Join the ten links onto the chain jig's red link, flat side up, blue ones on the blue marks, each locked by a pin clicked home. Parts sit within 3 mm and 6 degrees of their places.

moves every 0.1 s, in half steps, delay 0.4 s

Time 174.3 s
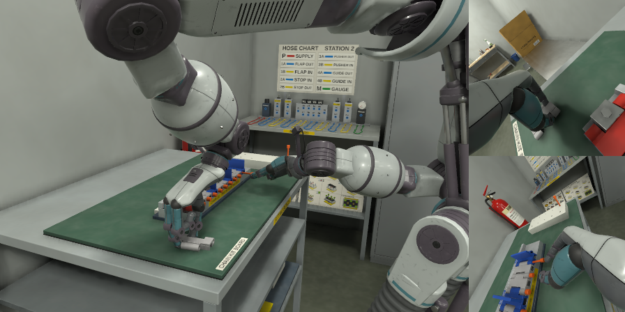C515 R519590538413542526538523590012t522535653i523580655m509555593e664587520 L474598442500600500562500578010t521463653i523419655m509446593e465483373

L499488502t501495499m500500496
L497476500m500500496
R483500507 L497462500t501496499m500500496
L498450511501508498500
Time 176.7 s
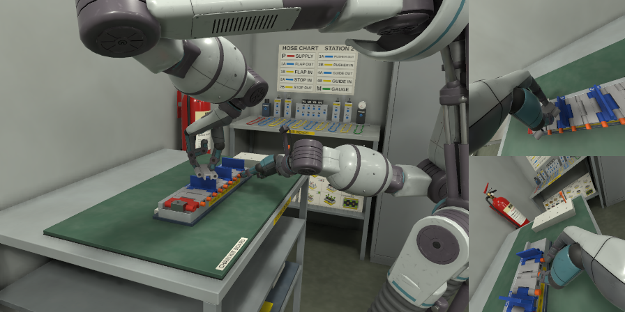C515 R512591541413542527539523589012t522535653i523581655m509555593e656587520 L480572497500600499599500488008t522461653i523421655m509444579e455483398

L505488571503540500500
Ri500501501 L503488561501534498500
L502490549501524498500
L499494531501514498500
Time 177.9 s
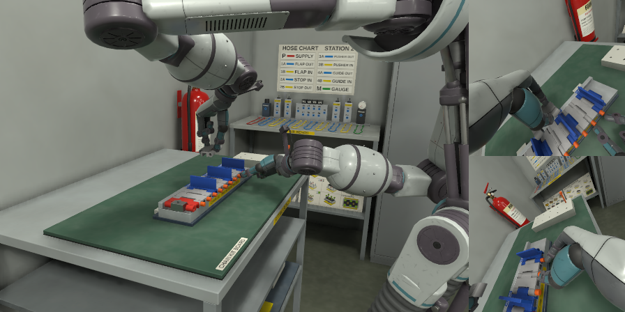C515 R512591541413542526539523589013t522535653i523581655m509555593e656587520 L483565530500600499576500435008t521461653i523420655m509445579e451480413

R532492494501492496500t500502501i501498500 L510506516500526500500
R549476498503488484500t500501500i501495499m500500499e542488534 L518504521500534500500e500492500
R549462514507484474500t500505499i501491498m500500497 L524502527500538500500e499490504
R540464527508482470500t500501500i500499500m500499500 L523502531501538498500t501494499i501505499e499492510
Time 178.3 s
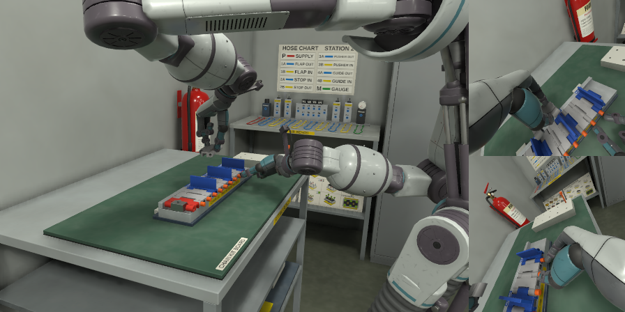C515 R512590541413542526538523589013t522535653i523581655m509555593e657587520 L483565530500600499575500433008t521461653i523420655m509445583e451480412

R531474535506480468500m500500501 L523508534501538498500t501493498i501506499m500500499e498496514
R524478540508480467500 L523506534501538498500t501492498i501507498m500500497
R521474545508480467500 L525502535503540500500t501492498i501508498
R521480545506480468500 L526504534501540498500t501491498i501510498m500500497
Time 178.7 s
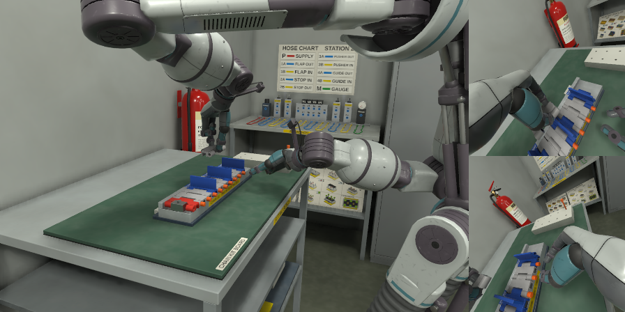C515 R520586541416550521534517592009t522537653i524577655m509555592e664585526 L486566534499600499558500419008t521461653i523420655m509445583e451479413

R522480548506480468500 L528504535500538500500i501509498
R520480550508480467500e496466574 L528504535500538500500
R520482550508480467500e493462574 L526506537501540498500m500499499e497484540
R520482550508482467500e496460568 L526506537501540498500e499478544
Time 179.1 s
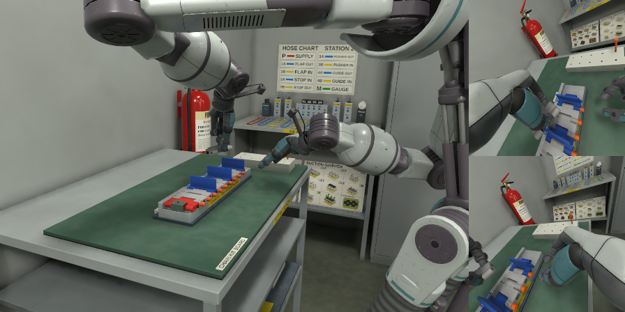C515 R526582548427567514523505597009t522537653i524578655m509555593e665580539 L491568541500600499533500406008t522461653i523420655m509445581e451478417

R520480550506482468500e494460564 L528504535501538498500
R520482550506480468500e496458563 L529504534500538500500
R520486550505480467500e494458559 L529506534498538499500
R518480553508482467500e492454557 L526502537501538498500
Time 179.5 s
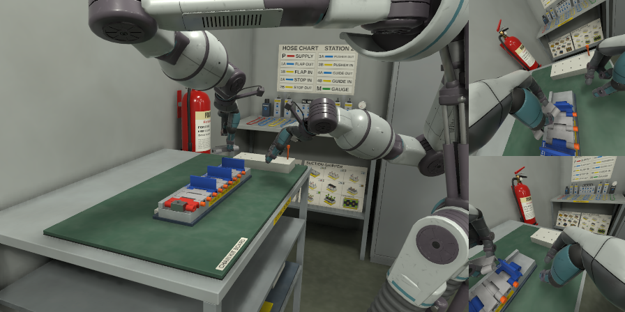C515 R531579558443581509510496599009t522537653i524579655m509555593e665573554 L497569548499600499506499400008t522461653i523421655m509445579e450476424

R517482550508482467500e492454554 L525506535501538498500
R519486548506480468500e495456551 L525510532500538500500
R519486548506480468500e495456551 L525510532500538500500
R520484550506482468500 L523510531500538500500
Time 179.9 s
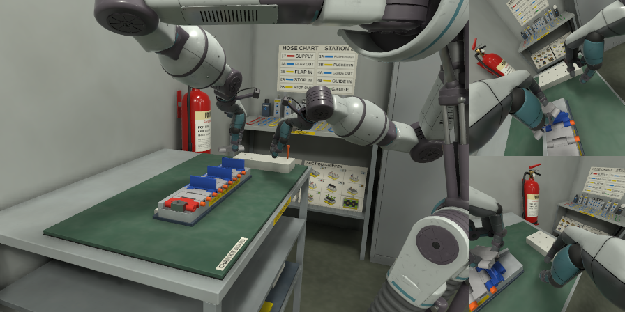C515 R536576568462592507495490599009t522537653i524579655m509555593e664565566 L503570556499600499478499402008t522461653i523421655m509444578e450472435

R519484548506482468500 L522518530500540500500
R516486546506480468500 L520528526500540500500
R517490544508480467500 L517540515498530499500e509542535
R517490544508482467500 L508544507501516498500e507532522
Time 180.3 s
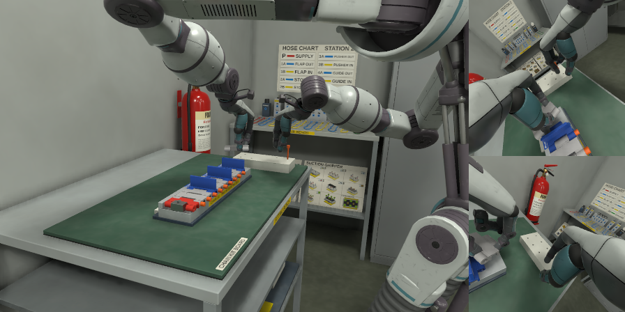C515 R541573579483598509479488597009t522537653i524579655m509555593e663556577 L508572563499600500452500412008t522461653i523421655m509444578e451468448

R517488544506482468500 L503534500e503520508
R517494541506482468500 L501520496500500500500t501492498i501508498e502512501
R515496537506480468500 L501504498t501495499i501505499
R514500536506480468500 Lt501496499i501504499m500501502
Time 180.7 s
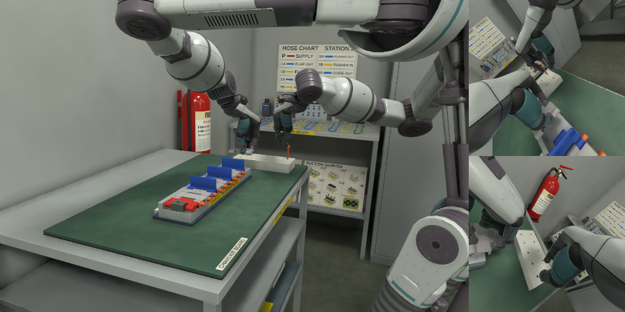C515 R546571589505599513463489592009t522537653i524579655m509555593e662547585 L512578568500600500431499428008t522461653i523421655m509444578e453474457

R513514530507484474500 Lm500501504
R510526525505492486500 Lt500496499i500504499
R508526515501496493500 Lm500501503
hold
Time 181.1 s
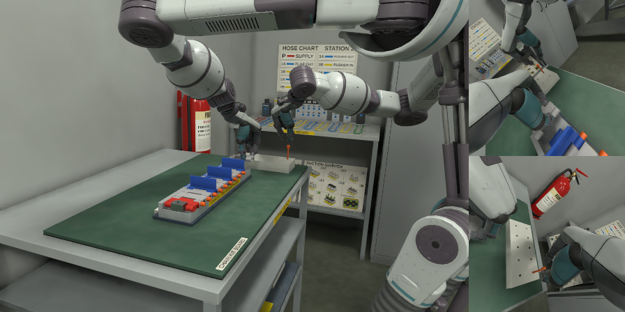C515 R550569598525595521450494586009t522537653i524579655m509555593e660538592 L512582568500600500430500429008t522461653i523421655m509444578e453477458

R502502501
hold
hold
R500518500 L497508500
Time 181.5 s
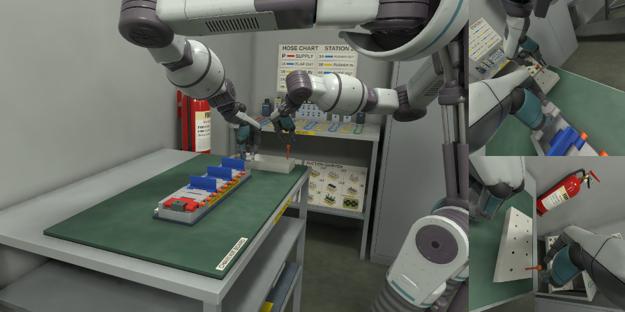C515 R552573603536590526443499582009t522537653i524579655m509555593e660536593 L512583568500600500430500429008t522461653i523420655m509445582e453477458

R500536503t500502500i500497500e508506497 L496518499500502500500
R502536501t500505500i501494500 L497528497
R500518503 L497530500
R500506500500500503500t500505500i501494500 L500524503
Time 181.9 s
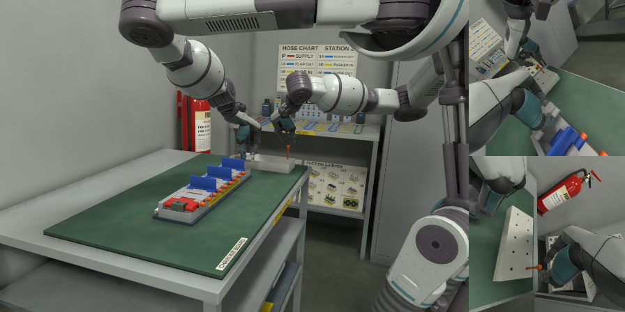C515 R553573604536590526442499582009t522537653i524579655m509555593e660536593 L512582568500600500430500429008t521461653i523420655m509446583e453477458

Rt499504500i500494500 L502518501t500497499i500503499
Rt500504500i500496500 Lt500499500i500501500
Rt500502499i500496498m500500499 Lt500501500i500499500
Rt501506498i501494497m500500497 L498500499
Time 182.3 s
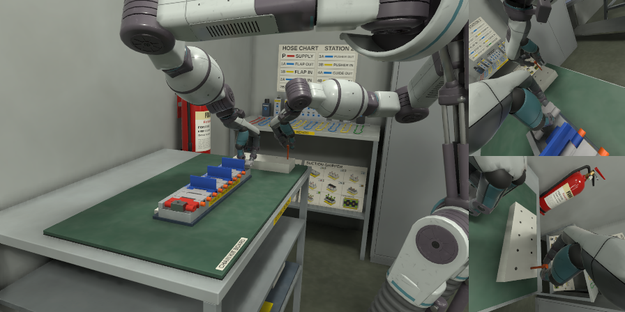C515 R553579604536590526443499582002t522541653i525573655m509555593e661537593 L512588568500600500429500430008t521461653i523420655m509446583e454481458

Rt501509496i501491496m500499496 L498500499499500502500t500501500i500499500
R500498500t501510497m500500496 L503498503488500511500t500501500i500499500
R500494500m500500496 L506494505479500521500t500503500i499497500e517438571
R500482503t502509498m500500496 L509490508473500527500t500503500
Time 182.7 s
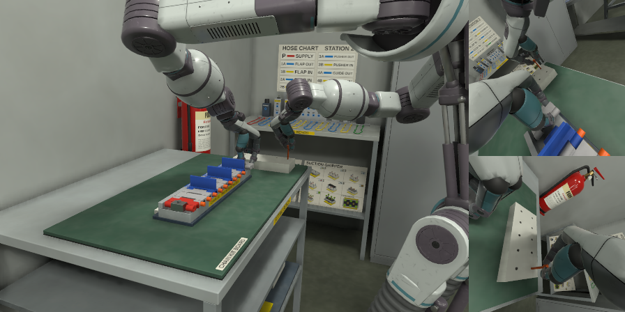C515 R553579604535590526443499582000t521542654i524571655m509555593e662537592 L512590568500600500429500430009t521462654i523419655m509446583e454482459

R502468501m500500496 L508490507472500529500
R500444500 L506492500472500529500t500502500m500500502
R500430497499502502500m500500496 L501492493473500527500i500501500m500501504
R504438490498508511500e503486508 L496496486483500520500m500502505e523466544
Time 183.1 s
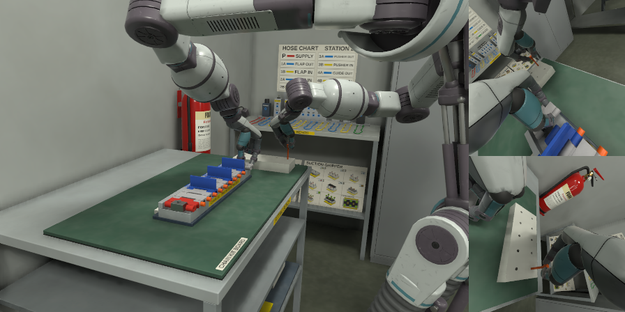C515 R553578604535590526442499582000t521543653i524570654m509555587e661537592 L512589568491599491430487430013t521464653i523417655m509446583e455477466

R509462478494514522500m500500496e518502497 L493500483m500501504e508482512
R508484470493518529500 L488502489m500500503e497496495
R502494467494520532500i501492498m500501497 L481500497e495502493
R498504466494522532500 L482500500m500499502e497500492
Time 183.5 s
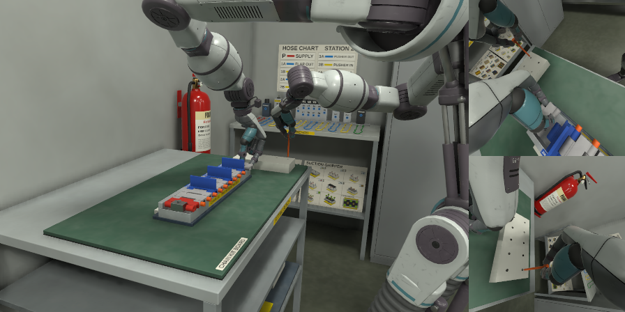C515 R553567604533591525443498582000t521543653i524570654m509555583e660535594 L512587567473592472434461435015t521467653i523416655m509446586e462466482

R496510465494520532500 L484500497
R496514462494520532500 L492500493i500501500
R497518460494520532500
R493516459494520532500 L498500496i500503499
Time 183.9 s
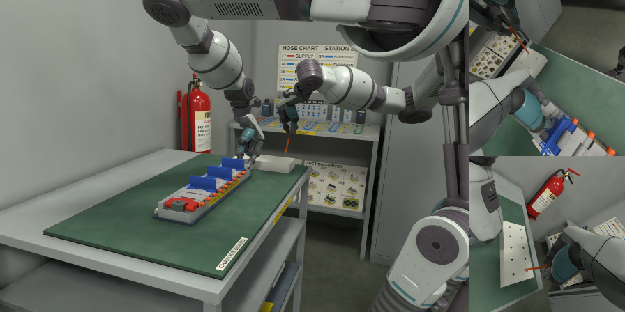C515 R553564597516597517456491589000t521543653i524571655m509555579e665537592 L509587565471591471435459436015t521467653i523416655m509447589e462464482

R493516459494520532500 Li500503499
R493518459494520532500e519540461 L503492500
R493520459495520533500e520538459 L506480502
R493520457495520533500 L506454502
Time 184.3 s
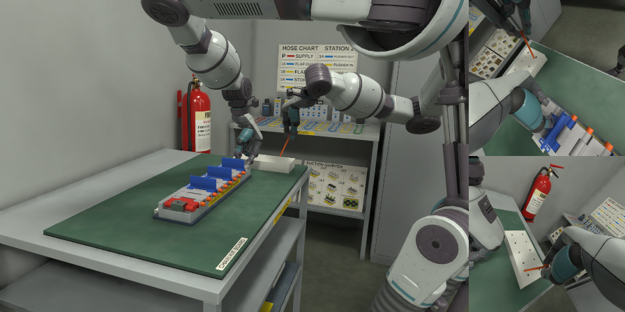C515 R552567589496599512471488595000t521543653i524571655m509556579e669545585 L508587564471591471435459436015t521467653i523416655m509446590e461464481

R494520458494520532500 L503434500t501502500i500499500e496462486
R493520457494520532500 L491434489t500505500i499494500m500499501e493460472
R493522457494520532500 L476446476t500508500i499490500m499499502e486468461
R491522455495520533500 L465458467t500510500i499488500e483476450
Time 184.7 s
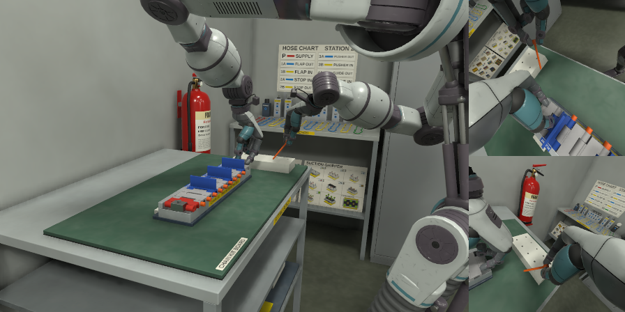C515 R549570581474596509488487598000t521543653i524571655m509556579e673554577 L508585564471591471435459436014t521467653i523418654m509446590e461463481

R491524455495520533500 L458466463t500511500i499488500e481484446
R490520457495520533500 L456464462t500512500i499489500m500500501e482482442
R493522457494520532500 L456466462t500510500i499491500e484484443
R493524457494520532500 L458470460e485488444
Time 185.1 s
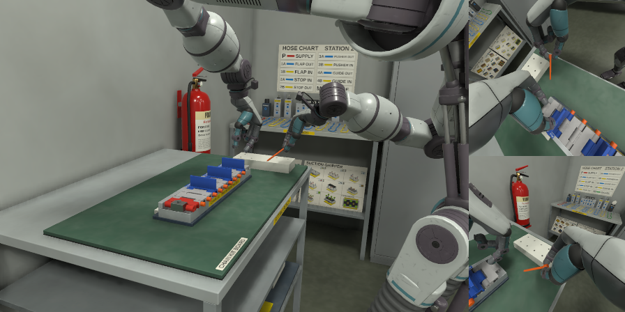C515 R547573573456589509503491600000t521543653i524571655m509556579e677562566 L507573562471591472435459436021t521471654i522413654m509446591e460455475

R490522457495520533500 L456466462e486486443
R490522457495520533500 L456466462e489488443
R489524458494520532500 L458468460e489490443
R489526461494522532500 L456466462e491490444
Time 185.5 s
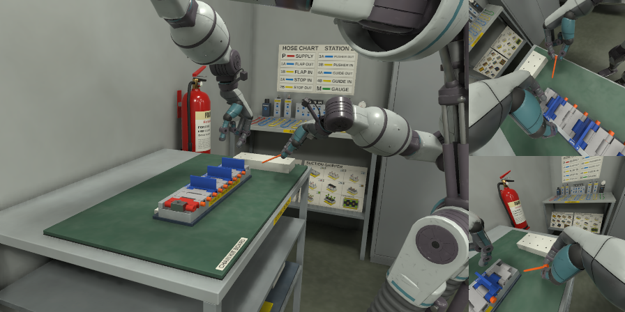C515 R545578563436576513520499598000t521543653i524571655m509556579e681571553 L497565553471591472435459436043t521485654i521398655m508445593e456452463

R488530463492522533500 L458472463e489506443
R482530466494520534500 L467474471e491516450
R477534472496518531500 L477482477e495516463
R475540480497512519500 L488492489e498510485
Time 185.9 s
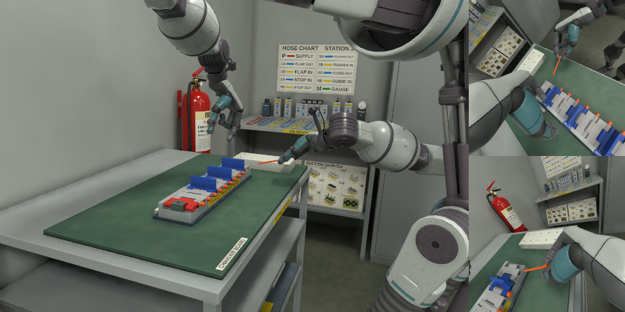C515 R543581556424562519531508595000t521543653i524571655m509556579e683577539 L489559546471591472435459436045t521487654i521397655m508445593e453449450

R476536495498506509500
R483522501
hold
R500500500
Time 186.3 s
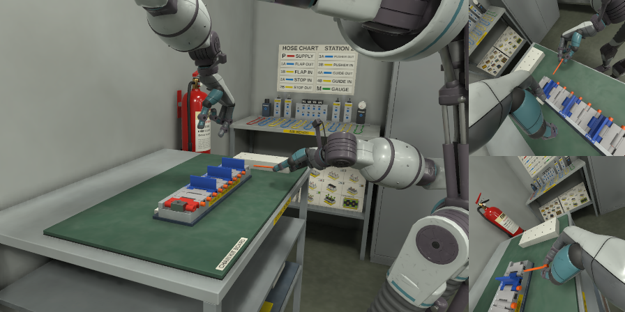C515 R538588548414543529541522589000t521543653i524571655m509556579e683582524 L482553539471591472435459436045t521487654i521397655m508445593e452451439

hold
hold
Rt503509497
R497500503
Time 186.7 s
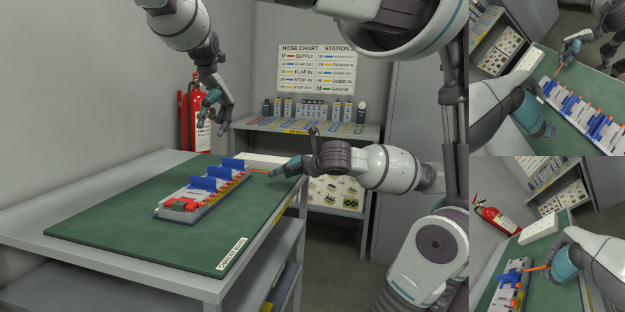C515 R535592548414542530542524588000t521543653i524571655m509556579e680584521 L482553539471591471435459436045t521487654i521397655m508445593e452451438

R495498506500502500500e489502506
R491498508498504499500e485502505
R489500506
R486500507
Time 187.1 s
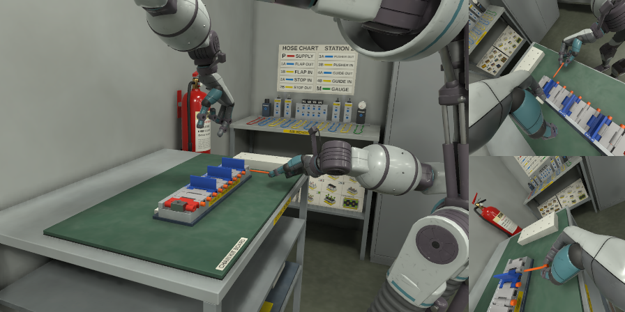C515 R535592548414542530542523588000t521544653i524571655m509556579e680584521 L482553539471591471435459436045t521487654i521397655m508445593e452451438

R483502507501500498500
R478500510
R471498512
R467500513
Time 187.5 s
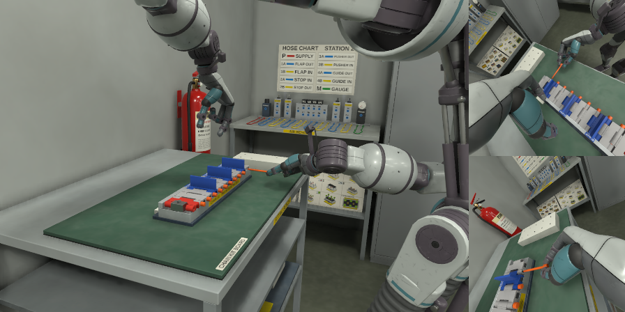C515 R533591549415542531543524587000t521544652i524571655m509556579e677584522 L482553539471591471435459436045t521487654i521397655m508445593e452451438

R466500515e467504511
R472500510t501504499i500495499e474502512
R483500507t500499500i500499500
R492498503i500501500
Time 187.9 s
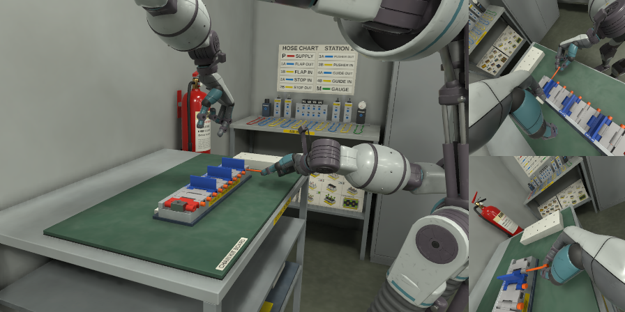C515 R528592551415542531543523587000t522544652i524571655m509556579e673585522 L482553539471591471435459436045t521487654i521397655m508445593e452451438

R496500502
Rt501499500i500501500
Ri500501500
R503502500t500495500i499506499m500500501
